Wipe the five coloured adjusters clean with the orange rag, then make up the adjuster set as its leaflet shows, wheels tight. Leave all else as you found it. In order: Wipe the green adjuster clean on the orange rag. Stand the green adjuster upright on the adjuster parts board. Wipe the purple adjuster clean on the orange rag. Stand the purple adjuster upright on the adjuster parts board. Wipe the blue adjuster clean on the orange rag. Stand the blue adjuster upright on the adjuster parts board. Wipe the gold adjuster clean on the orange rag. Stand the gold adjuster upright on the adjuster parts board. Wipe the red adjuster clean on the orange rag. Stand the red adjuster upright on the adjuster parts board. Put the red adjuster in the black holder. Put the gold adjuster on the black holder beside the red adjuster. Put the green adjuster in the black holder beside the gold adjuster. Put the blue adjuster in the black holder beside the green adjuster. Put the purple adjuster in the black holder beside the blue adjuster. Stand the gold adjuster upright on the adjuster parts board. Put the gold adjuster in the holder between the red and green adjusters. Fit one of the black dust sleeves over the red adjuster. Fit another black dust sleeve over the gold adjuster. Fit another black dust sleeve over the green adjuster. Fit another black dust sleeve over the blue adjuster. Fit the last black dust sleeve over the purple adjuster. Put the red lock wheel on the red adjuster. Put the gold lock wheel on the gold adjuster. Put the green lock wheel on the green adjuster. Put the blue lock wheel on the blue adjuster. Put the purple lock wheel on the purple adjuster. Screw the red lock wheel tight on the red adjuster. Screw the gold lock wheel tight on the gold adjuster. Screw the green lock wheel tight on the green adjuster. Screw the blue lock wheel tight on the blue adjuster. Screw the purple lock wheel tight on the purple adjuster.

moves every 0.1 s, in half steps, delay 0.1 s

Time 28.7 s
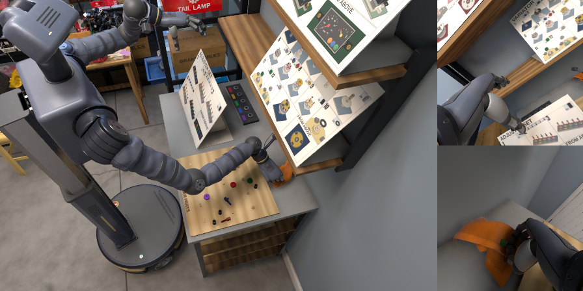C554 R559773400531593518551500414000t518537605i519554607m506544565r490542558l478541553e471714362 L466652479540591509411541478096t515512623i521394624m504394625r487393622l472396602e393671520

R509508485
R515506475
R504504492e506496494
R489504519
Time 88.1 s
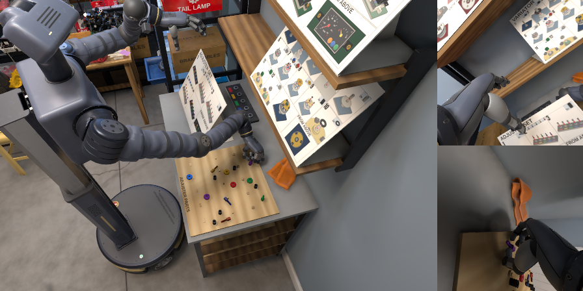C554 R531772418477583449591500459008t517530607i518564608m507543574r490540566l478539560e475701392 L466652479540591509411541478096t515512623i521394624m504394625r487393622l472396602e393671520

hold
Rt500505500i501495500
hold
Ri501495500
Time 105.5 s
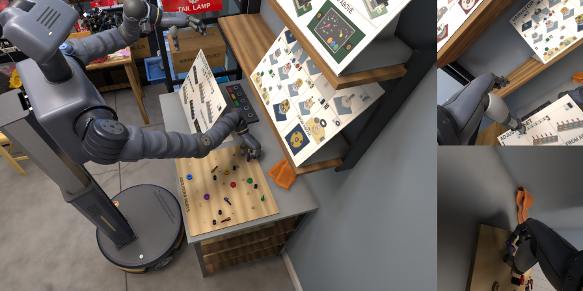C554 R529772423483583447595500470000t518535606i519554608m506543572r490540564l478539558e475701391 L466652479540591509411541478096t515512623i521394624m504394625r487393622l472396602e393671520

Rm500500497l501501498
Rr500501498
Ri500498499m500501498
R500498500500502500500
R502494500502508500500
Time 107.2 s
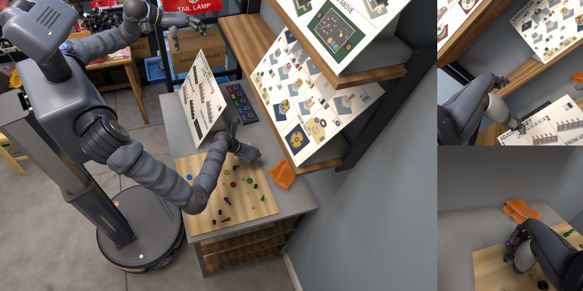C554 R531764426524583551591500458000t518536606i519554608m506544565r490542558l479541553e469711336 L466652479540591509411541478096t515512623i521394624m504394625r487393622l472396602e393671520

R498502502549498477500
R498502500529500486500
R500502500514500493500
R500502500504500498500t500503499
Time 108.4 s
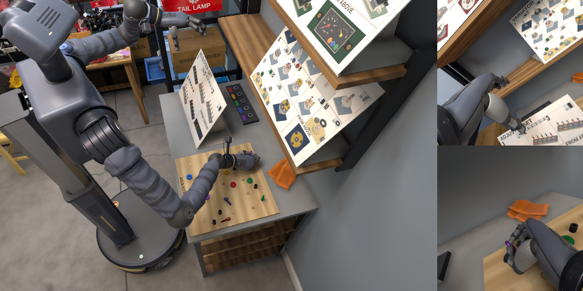C554 R531767427533559574591500459000t517535606i519553608m506544568r490541560l479540554e461716332 L466652479540591509411541478096t515512623i521394624m504394625r487393622l472396602e393671520

R498506494
R498504494
R498502494
hold
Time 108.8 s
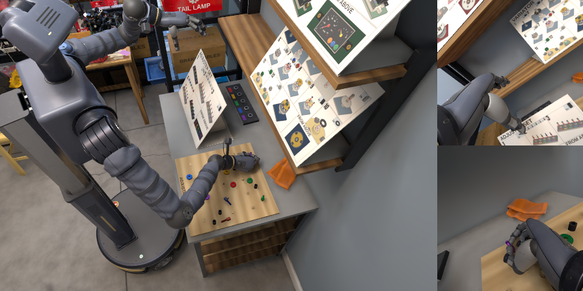C554 R531768426534559574591500459000t518535606i519553609m506544568r490541560l479540554e461716332 L466652479540591509411541478096t515512623i521394624m504394625r487393622l472396602e393671520

Rt500503499i501496498
Ri501496497m500500499
Rt500504498r500501499l500500499
Rt500502499i500498498r500500499
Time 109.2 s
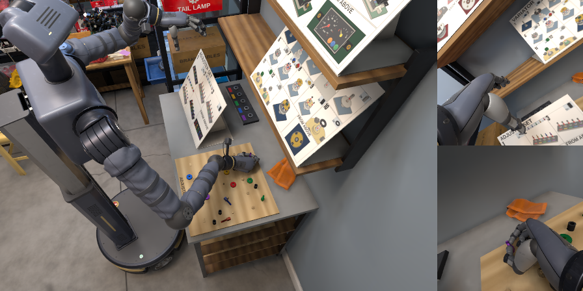C554 R531768425534559574591500459000t518535606i519553608m506544567r490541560l479540554e461716331 L466652479540591509411541478096t515512623i521394624m504394625r487393622l472396602e393671520

Rt500501500i500500501m500500501r500499500l500500501
R500502500t500499500i500501500m500500501r500500501l500500501
Rt500497500i500503500r500500501
Rt500495501i499504500
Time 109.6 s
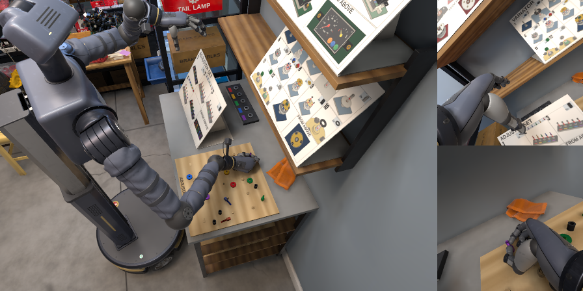C554 R531768425533559573591500459000t518535606i519554609m506544568r490541560l479540554e461716331 L466652479540591509411541478096t515512623i521394624m504394625r487393622l472396602e393671520

Rt500493500i499510500m500500501r500500501l500500501
Rt500494501i499510500m500500502r500499503l500499503
Rt500498499m500501503r500498503l500499505
Rm500500505r500499503l500499506
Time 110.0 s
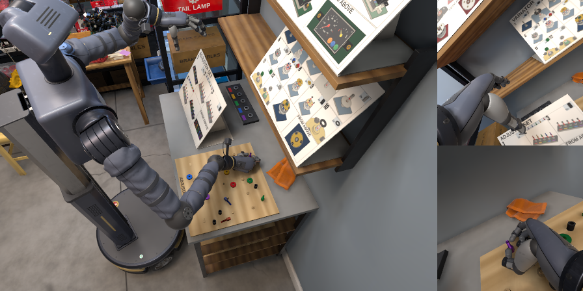C554 R531768425534559573591500459012t518527607i518564608m506544569r490541562l479539556e461716331 L466652479540591509411541478096t515512623i521394624m504394625r487393622l472396602e393671520

Rr500500502
Rm500499503r500500502l500500504
Rr500500502
hold
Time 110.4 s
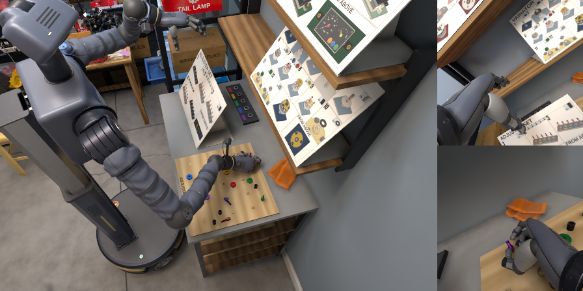C554 R531768425534559573591500459011t518528606i518566608m506543574r490540566l479538561e461716331 L466652479540591509411541478096t515512623i521394624m504394625r487393622l472396602e393671520

hold
R502498500t500501500i500498499l500501499
R502494498t500503499i500496498m500500498r500501498l500500497
R502484498t500504499i500495498m500500497r500500497
R498472496498498500500m500500497r500500497l500500497
R489464487492496502500t500502500m500500497r500500497l501500497
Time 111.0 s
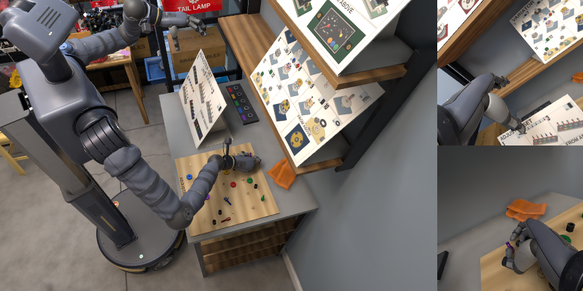C554 R531766425533559573591500459006t518531605i518562607m506543572r490540564l479539559e462714330 L467652479540591509411541478096t515512623i521394624m504394625r487393622l472396602e393671520

R478462473484494505500t500499501i500502501m500500502r500500502l500500501
R461472454473492510500m500500502r500500502e525446448
R450482439463488512500t500498501e529436444
R454490429455474513500m500500502r500500502
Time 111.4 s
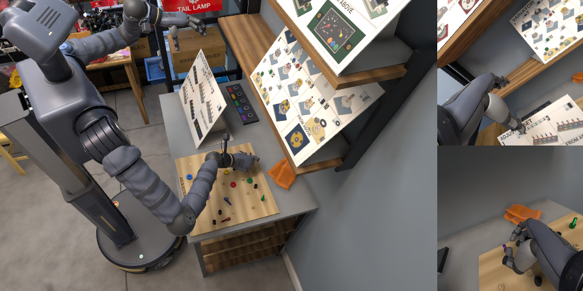C554 R525759417527571565593498463007t518531606i518563607m506543572r490540565l479539559e466704320 L466652479540591509411541478096t515512623i521394624m504394625r487393622l472396602e393671520

R461496426451460513500
R469500426449452511500
R472502428446450509500
R471502426446450503500
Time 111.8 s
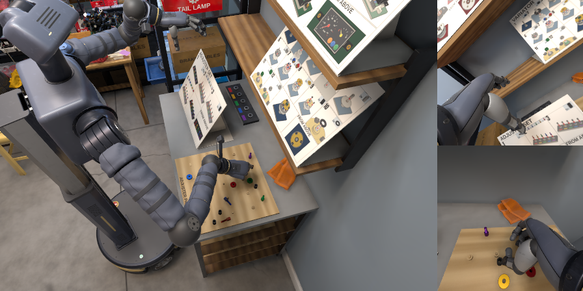C554 R516760401506592539600498492008t518530606i518564607m506543574r491540566l479539559e471687309 L466652479540591509411541478096t515512623i521394624m504394625r487393622l472396602e393671520

R467502426448450497500
R467502424449452493500
R469504424451450489500
R473506421457444487500
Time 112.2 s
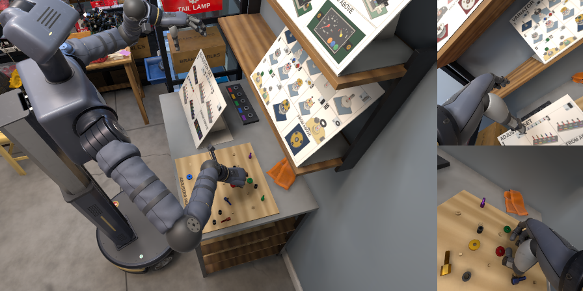C554 R509761383501600503596498528008t518530606i518564607m506543574r491540566l479539559e471675303 L466652479540591509411541478096t515512623i521394624m504394625r487393622l472396602e393671520

R477508423467442486500
R482510439477456489500
R486514461486472493500
R491512483494486494500
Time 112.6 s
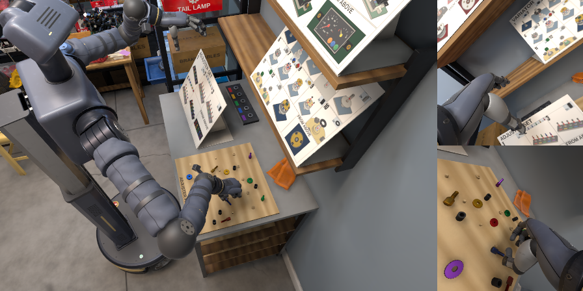C554 R505762368513598483580500560008t518530606i518564607m506543574r491540566l479539559e468666297 L466652479540591509411541478096t515512623i521394624m504394625r487393622l472396602e393671520

R496510494
hold
hold
hold
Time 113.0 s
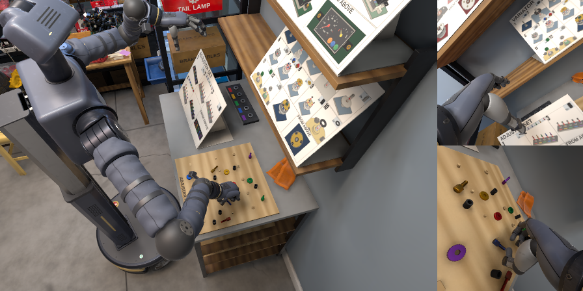C554 R504764367516597482577500563008t518530606i518564607m506543574r491540566l479539559e468666297 L466652479540591509411541478096t515512623i521394624m504394625r487393622l472396602e393671520

R500506500
R498514500498500500500
R496524498
R498532496
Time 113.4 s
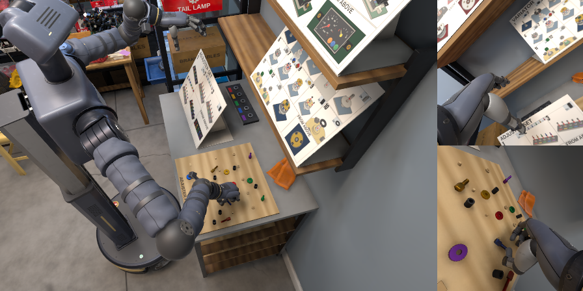C554 R504767366515597481577500563008t518530606i518564607m506543574r491540566l479539559e468669298 L466652479540591509411541478096t515512623i521394624m504394625r487393622l472396602e393671520

R498532498
R500526500
R500516500
R500510498
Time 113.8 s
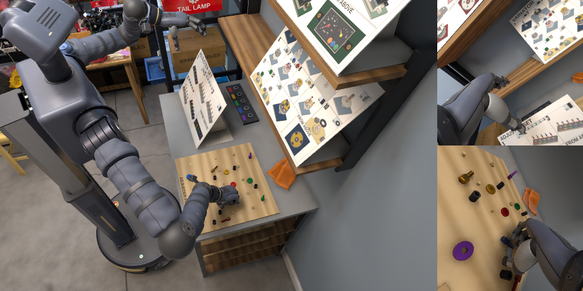C554 R504772366515597481577500563008t518530606i518564607m506543574r491540566l479539559e468673299 L466652479540591509411541478096t515512623i521394624m504394625r487393622l472396602e393671520

R500504498
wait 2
Rt500505500i500496500
hold
Ri500496500
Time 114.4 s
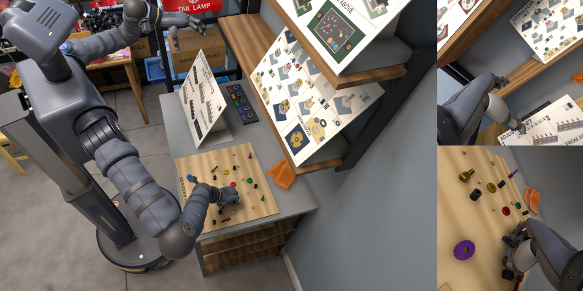C554 R504773366515597481577500563005t518533606i518562607m506543574r491540566l479539559e468673299 L466652479540591509411541478096t515512623i521394624m504394625r487393622l472396602e393671520

Ri501496500
Rt500501500i501496501
Rt500501500i501496501
Rt500502500i500495500
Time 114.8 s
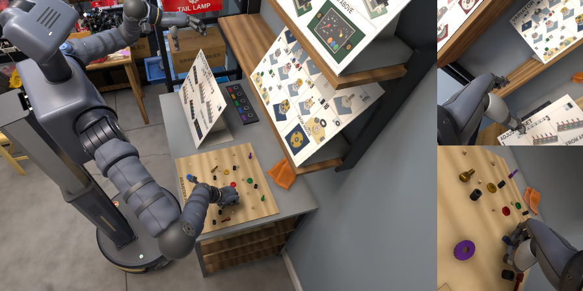C554 R504773366516597481577500563000t518536606i519557608m506543574r491540566l479539559e468673299 L466652479540591509411541478096t515512623i521394624m504394625r487393622l472396602e393671520

Rt500503500i500497500
Rt500500499i500499499r500500499
Rt500502498i500497498m500500498r500500497l500501498
Rm500500497l501500497
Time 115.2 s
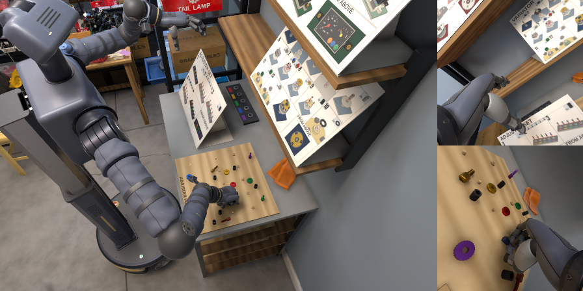C554 R504773366515597481577500563000t517536607i519555608m506543574r491540566l479539559e468673299 L466652479540591509411541478096t515512623i521394624m504394625r487393622l472396602e393671520

Rt501504498i501496498m500500497r500500497l501500497
Rm500500497r500500497l501500498
R500498500m500500497l500500498
R500494500i500497499m500500497r500500497l500500498
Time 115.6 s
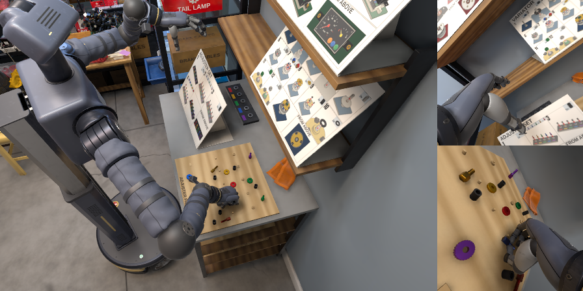C554 R504773366515597481577500563000t518536606i519554607m507543570r491540562l479539556e468673299 L466652479540591509411541478096t515512623i521394624m504394625r487393622l472396602e393671520

R502484502m500500497l500500498
R504470504
R515458509500502500500m500501497r499501498l500501499
R529448518500506500500
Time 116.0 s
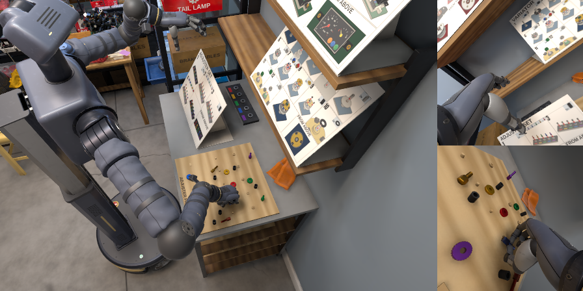C554 R504769366515597481577500563000t518537606i519554608m507543567r491540560l479539554e468669298 L466652479540591509411541478096t515512623i521394624m504394625r487393622l472396602e393671520

R552450529500510500500
R573464542500514500500i501496498r500501499l500501499
R589478553500518500500e531540542
R602488560500522500500
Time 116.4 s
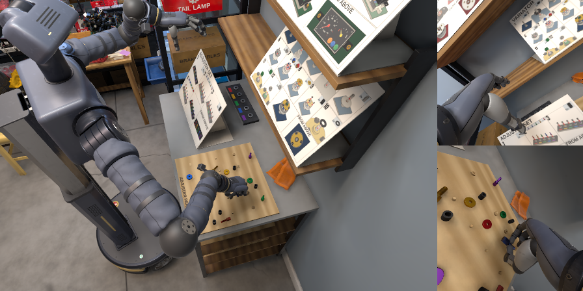C554 R517760373514597480583500556000t518536606i519554608m507544565r490541558l478541553e472673303 L466652479540591509411541478096t515512623i521394624m504394625r487393622l472396602e393671520

R608494564500522500500i500497499r500501500
R608498564500522500500
R608500562500522498500
R606506560500520498500i501496498r500501499
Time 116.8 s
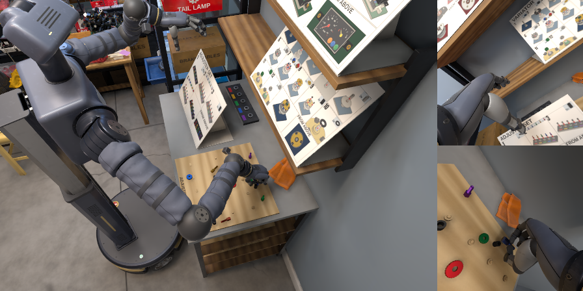C554 R539759387509597478591501542000t518537606i519554608m507544565r490542558l478541552e481685320 L466652479540591509411541478096t515512623i521394624m504394625r487393622l472396602e393671520

R596516556500518498500t500504499
R583526547500518498500e524528601
R564534536500514498500
R544536523500508498500
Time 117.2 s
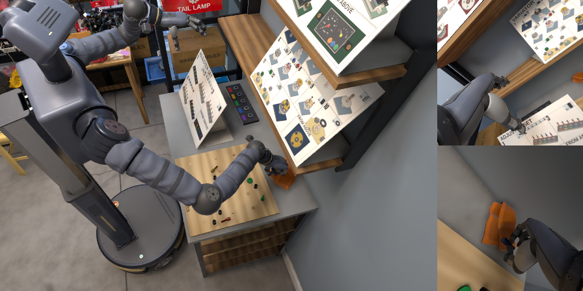C554 R558763398506597477595501530000t517537606i519554608m507544565r490542557l478541552e486692342 L467652479540591509411541478096t515512623i521394624m504394625r487393622l472396602e393671520

R525532513500504498500
R512520503
Ri500497498
Rt500502499m500500501r500500501l500500501
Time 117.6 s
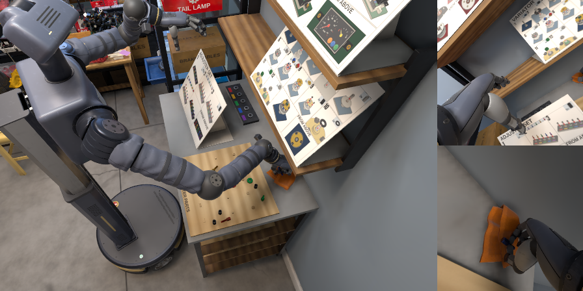C554 R563768400506597477596501527000t517537606i519554608m507544565r490542557l478541552e486694348 L466652479540591509411541478096t515512623i521394624m504394625r487393622l472396602e392671520

Rm500500502r500499502
Rl501499502
Ri501498499m500500502r500499502
R500506500
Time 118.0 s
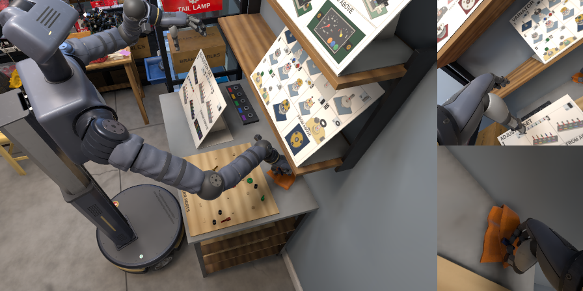C554 R563768400506597477596501527000t517536606i519554608m507544566r490542559l479540554e486694348 L466652479540591509411541478096t515512623i521394624m504394625r487393622l472396602e392671520

R500518500
R500524500
R500524500500502498500
R498520500
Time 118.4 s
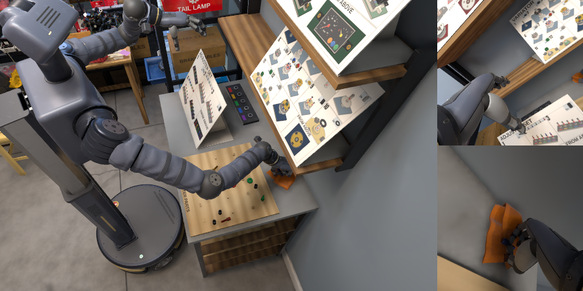C554 R564772400506597476596500527000t517536606i519554608m507544567r490541560l479540554e485696350 L466652479540591509411541478096t515512623i521394624m504394625r487393622l472396602e392671520

R498516500
R508510502
R524508507
hold
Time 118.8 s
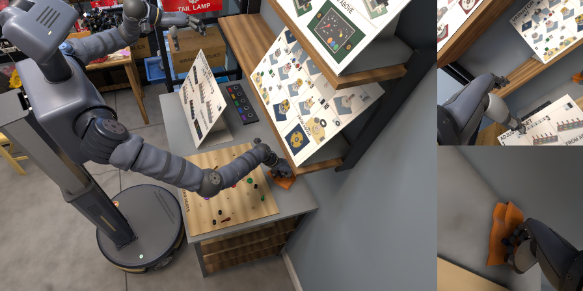C554 R565774401507597477597500526000t517536606i520554608m507544567r490541560l479540554e485697354 L466652479540591509411541478096t515512623i521394624m504394625r487393622l472396602e392671520

R492506498t501503499i500497499
R465506490t501504499
R455506485m500500499r499501499l500501499
Rt501504498i500496498m500500498r499501498
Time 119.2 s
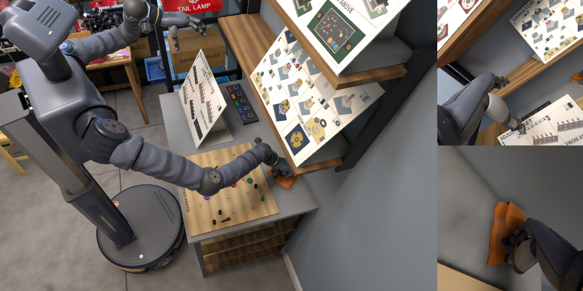C554 R562774400507597477596499526000t517537606i519554608m507544567r490541560l479540554e484697348 L466652479540591509411541478096t515512623i521394624m504394625r487393622l472396602e392671520

R506506500
R535506510500500502500l500500499
R545504513t501504499m500500499r500500499
hold
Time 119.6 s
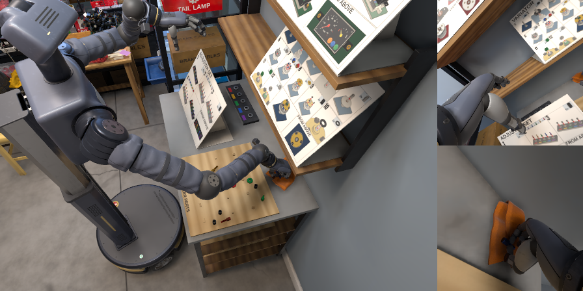C554 R564774401507597477596500526000t517536606i519554607m507544565r490542558l478541553e485697354 L466652479540591509411541478096t515512623i521394624m504394625r487393622l472396602e392671520

R492504496
R465504488
R455506485e495500450
Re498498472
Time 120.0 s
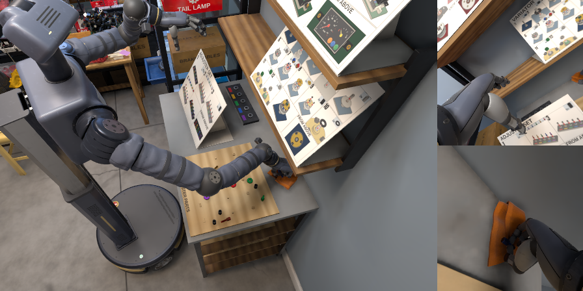C554 R562774400507597477596499526000t517537606i519554608m507544565r490542558l478541553e484697348 L466652479540591509411541478096t515512623i521394624m504394625r487393622l472396602e393671520

R506506502
R531506510
R541504512
hold
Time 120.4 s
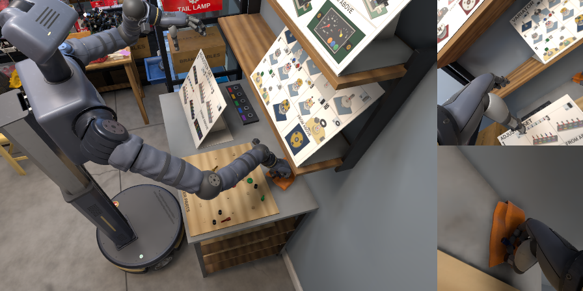C554 R564774401507597477596500526000t517537606i519554607m507544565r490542558l478541553e485697353 L466652479540591509411541478096t515512623i521394624m504394625r487393622l472396602e393671520

R492504496
R465506490
R455506487
R473506492
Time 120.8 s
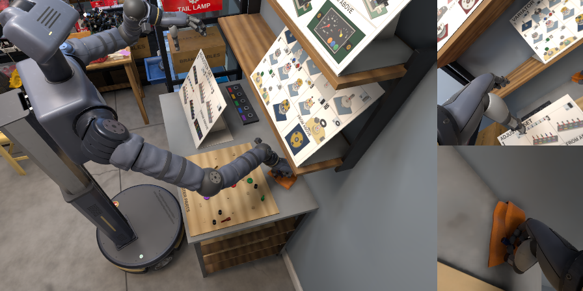C554 R562774400507597477596499526000t517537606i519554608m507544565r490542558l478541553e484697348 L466652479540591509411541478096t515512623i521394624m504394625r487393622l472396602e393671520

R508506502
R522506507
R516504505
hold
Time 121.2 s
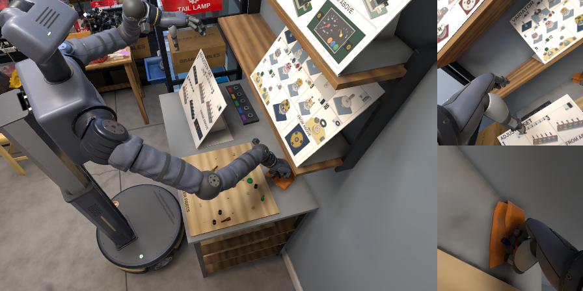C554 R563774400507597477596500526000t517537606i519554607m507544565r490542558l478541553e485697350 L466652479540591509411541478096t515512623i521394624m504394625r487393622l472396602e393671520

hold
hold
R518506503
R530506506
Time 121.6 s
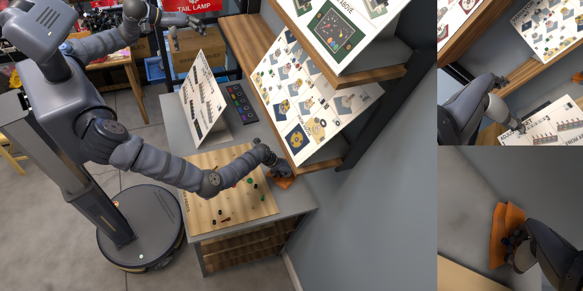C554 R563774401507597477596500526000t517537606i519554607m507544565r490542558l478541553e485697352 L466652479540591509411541478096t515512623i521394624m504394625r487393622l472396602e393671520

R508506502
R478506493
R459506486
R459506486
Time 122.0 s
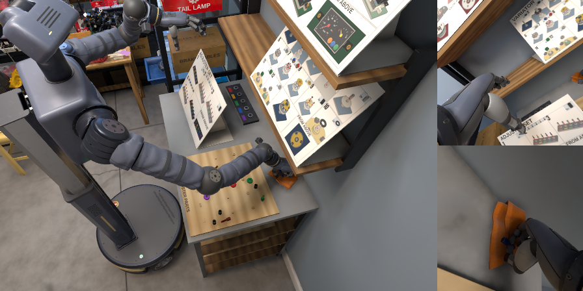C554 R564774401507597477596499526000t517537606i519554608m507544565r490542558l478541553e485697349 L466652479540591509411541478096t515512623i521394624m504394625r487393622l472396602e393671520

R488506495
R522506505
R541504512
R539504512
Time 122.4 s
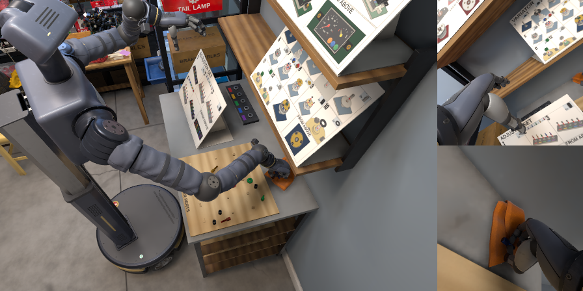C554 R563774400507597477596499526000t517537606i519554607m507544565r490542558l478541553e485697352 L466652479540591509411541478096t515512623i521394624m504394625r487393622l472396602e393671520

R510504501e505492512
R477504491
R459504486
R459504486
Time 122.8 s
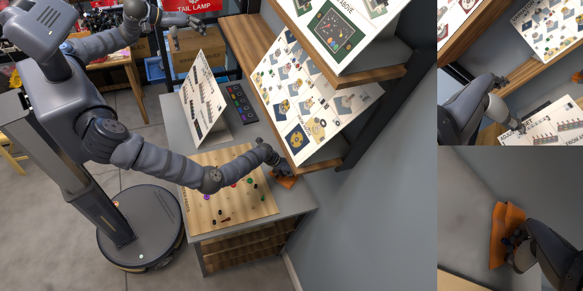C554 R564774400507597477596499526000t517537606i519554608m507544565r490542558l478541553e485696349 L466652479540591509411541478096t515512623i521394624m504394625r487393622l472396602e392671520

R488506495
R520506507
R541504512
R539504512
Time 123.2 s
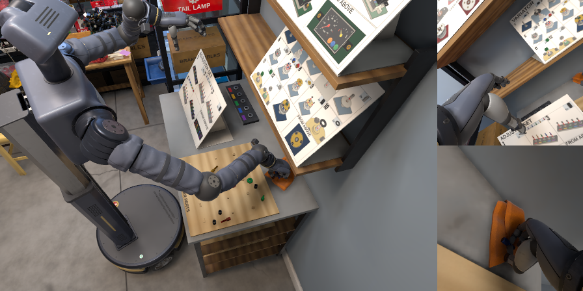C554 R563774400507597477596499526000t517537606i519554608m507544565r490542558l478541553e485697352 L466652479540591509411541478096t515512623i521394624m504394625r487393622l472396602e392671520

R508504502
R475504491
R459504486
R461504486
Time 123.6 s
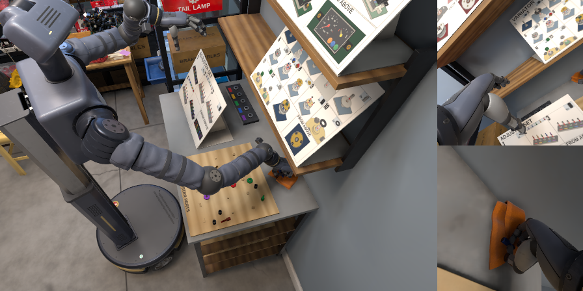C554 R563774400507597477596499526000t517537606i519554608m507544565r490542558l478541553e485697349 L466652479540591509411541478096t515512623i521394624m504394625r487393622l472396602e392671520

R490504497
R522506507
R541504512
R539504512
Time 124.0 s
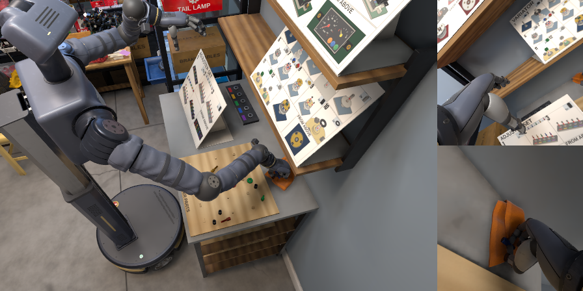C554 R563774400507597477596500526000t517537606i519554607m507544565r490542558l478541553e485697352 L466652479540591509411541478096t515512623i521394624m504394625r487393622l472396602e392671520

R508504502
R476504493
R459506486e495500454
R461506486
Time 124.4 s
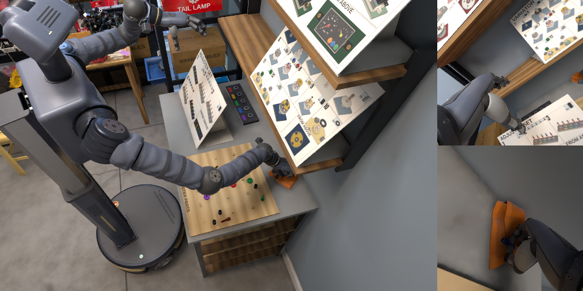C554 R563774401507597477596499526000t517537606i519554608m507544565r490542558l478541553e485697349 L466652479540591509411541478096t515512623i521394624m504394625r487393622l472396602e393671520

R490506495
R520506507
R539504512
R539504512
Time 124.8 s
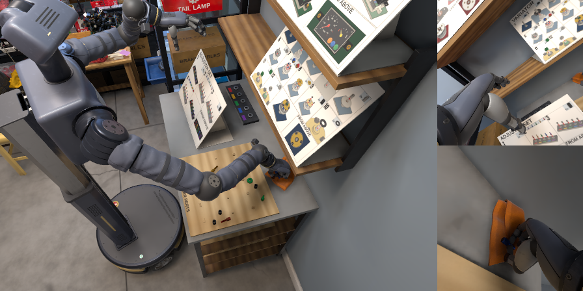C554 R563774400507597477596499526000t517537606i519554607m507544565r490542558l478541553e485696352 L466652479540591509411541478096t515512623i521394624m504394625r487393622l472396602e393671520

R510504501
R477504491
R457506487
R459506486
